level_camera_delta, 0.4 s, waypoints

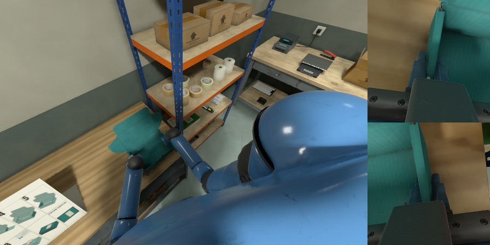R -130 847 469, -34 87 35, 72 0 70, 13. L -309 836 302, -35 87 36, 72 1 69, 13. Base. Camera 871, 0 81 59, 100 0 0

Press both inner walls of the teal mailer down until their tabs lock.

R460502437502531501491 L422501495500533500487 B500500500
